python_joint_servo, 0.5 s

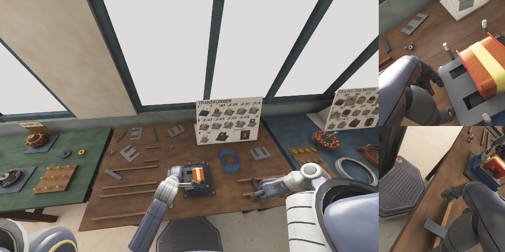R joints -62 -54 72 88 87 -89 -115, 206 -387 853, -2 0 -100, -2 100 0, 96, tips 15 -12 123, 24 105 124, 7 106 126, -10 40 66, -21 39 59. L joints 9 -20 -40 105 -23 -52 35, 339 5 844, -1 -19 -98, -100 2 0, 24, tips 15 -20 124, 15 -74 125, 6 -43 74, -10 -40 66, -21 -40 59. Torso joints 680. Base. Camera 108 -10 1541, 65 -7 -76, -10 -99 0
right.servo_j([-1.081, -0.947, 1.248, 1.530, 1.519, -1.561, -2.006])
right.gripper.move(0.096)
right.move_thumb(0.015, -0.012, 0.123)
right.move_index(0.024, 0.105, 0.124)
right.move_middle(0.007, 0.106, 0.126)
right.move_ring(-0.010, 0.040, 0.066)
right.move_little(-0.021, 0.039, 0.059)
left.servo_j([0.151, -0.351, -0.689, 1.838, -0.407, -0.915, 0.616])
left.gripper.move(0.024)
left.move_thumb(0.015, -0.020, 0.124)
left.move_index(0.015, -0.074, 0.125)
left.move_middle(0.006, -0.043, 0.074)
left.move_ring(-0.010, -0.040, 0.066)
left.move_little(-0.021, -0.040, 0.059)
torso.move(0.680)
base.move(0.000, 0.000, 0.000)

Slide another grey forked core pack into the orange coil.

right.move_index(0.024, 0.106, 0.124)
right.move_ring(-0.010, 0.040, 0.065)
left.servo_j([0.154, -0.324, -0.746, 1.817, -0.438, -0.937, 0.674])
left.move_ring(-0.010, -0.040, 0.065)
